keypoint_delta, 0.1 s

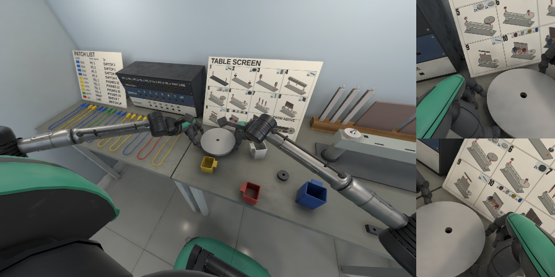R 76 458 376, -24 97 5, 19 0 98, 39, tips 15 10 124, 15 84 126, 6 44 75, -10 40 66, -21 39 60. L -74 457 405, 40 91 -8, -19 0 -98, 40, tips 15 -9 124, 15 -84 126, 6 -44 75, -10 -40 66, -21 -39 60. Base. Head 25 38. Camera 482, -7 75 66, 100 9 0

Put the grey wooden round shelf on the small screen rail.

R498499501498501495500501504t500501500i500500500m500500500r500500500l501500500 L502500499501501505499501496t500500500i500500500m500500500r500500500l500500500 B500500500
